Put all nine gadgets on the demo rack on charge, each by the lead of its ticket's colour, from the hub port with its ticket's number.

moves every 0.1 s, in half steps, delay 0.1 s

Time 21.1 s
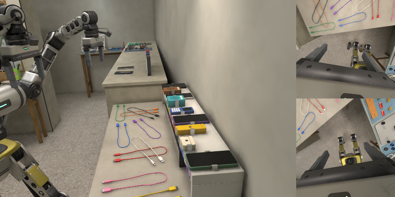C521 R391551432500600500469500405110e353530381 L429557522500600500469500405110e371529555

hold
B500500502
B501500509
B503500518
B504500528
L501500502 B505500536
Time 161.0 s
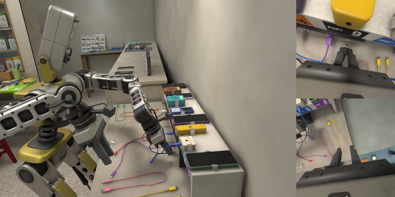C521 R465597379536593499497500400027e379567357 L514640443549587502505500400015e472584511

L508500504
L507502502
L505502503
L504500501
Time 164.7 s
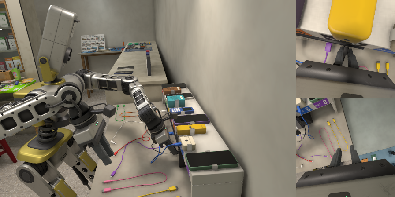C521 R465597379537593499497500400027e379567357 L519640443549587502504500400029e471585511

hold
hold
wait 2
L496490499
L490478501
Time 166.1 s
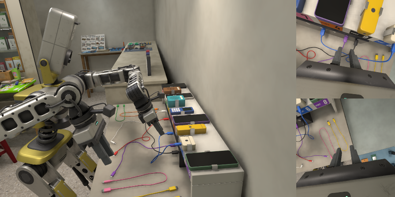C521 R465597379537593499497500400027e380568358 L504620459544589507516500401024e475573529

L471504596499472509500e505500578
L472510598499472509500
L474512599499472509500
L479512600498470507500
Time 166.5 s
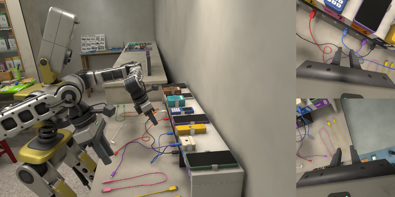C521 R465597379537593499497500400027e380567358 L498621479537592513534500406024e476574546

L479512602498470507500e486504585
L481514601498470507500e478486585
L482514599496470508500
L484514596496470508500
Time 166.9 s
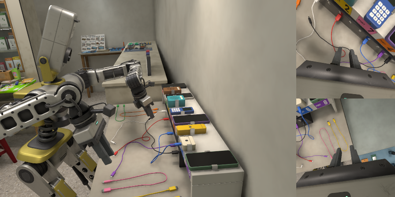C521 R465597379537593499497500400027e379567357 L495623500530594519554500416024e472573564

L486514596497472505500e463508580
L487518595497472505500
L489522592497474505500
L491528592497476505500
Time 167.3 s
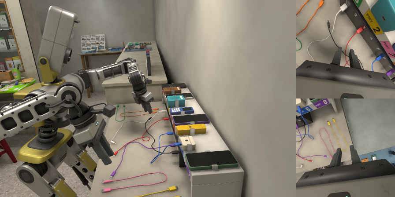C521 R465597379537593499497500400027e379567357 L492627520522595521570500429024e463576581

L496538588497478503500
L500546582497478503500
L504552570499482503500
L508550561498486501500
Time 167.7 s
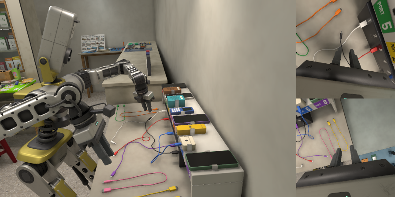C521 R465597379537593499497500400027e379567357 L491635539515596522581500441024e453581593

L506536542498490501500
L503520527
L501508510
hold
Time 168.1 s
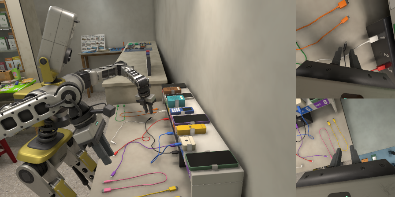C521 R465597379537593499497500400027e380567357 L492642547514597522584500446024e449583597

L500500500
hold
L500500500500500500495
L500506500
L500512500
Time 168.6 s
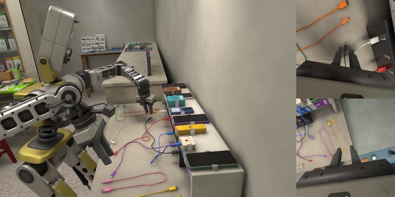C521 R465597379537593499497500400027e380567357 L492642547514597522584500446019e449583597

L500522500
L500528500
L501532502e503502497
L501532504
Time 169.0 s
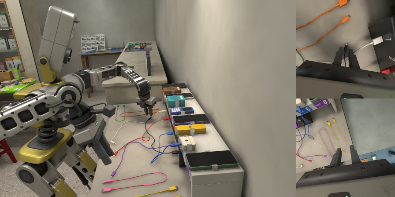C521 R465597379537593499497500400027e379567357 L492648547514597522584501446019e449584597

L503526501
L500516500
L500506500
hold
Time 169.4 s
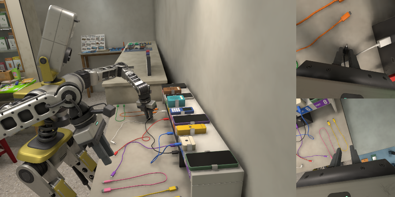C521 R465597379536593499497500400027e379567357 L493652547514597522584500446019e449585596

hold
hold
hold
hold
